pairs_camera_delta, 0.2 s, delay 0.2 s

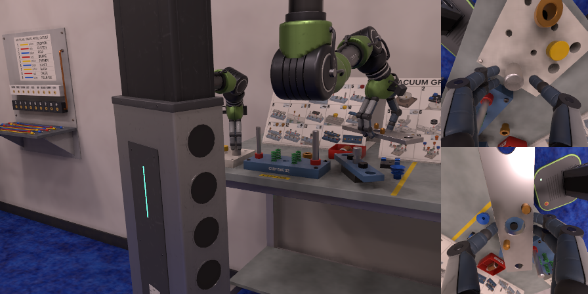R 425 -44 1093, 3 97 23, -93 11 -35, 51, tips 0 -34 145, 12 34 147, -12 34 147. L 56 -13 1440, 5 97 23, 5 -23 97, 48, tips 0 33 145, 12 -32 146, -12 -32 147. Base. Camera 387, -5 -97 -23

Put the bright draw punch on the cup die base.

R: position x=+0 y=-4 z=-1 grip=-15 thumb thumb_x=+0 thumb_y=+40 thumb_z=-16 index index_x=+0 index_y=-35 index_z=-13 middle middle_x=+0 middle_y=-35 middle_z=-12 | L: position x=+0 y=+0 z=+0 grip=-39 thumb thumb_x=+0 thumb_y=-19 thumb_z=+0 index index_x=+0 index_y=+18 index_z=+0 middle middle_x=+0 middle_y=+18 middle_z=+0 | base forward=+0 left=+0 turn_left=+0.0
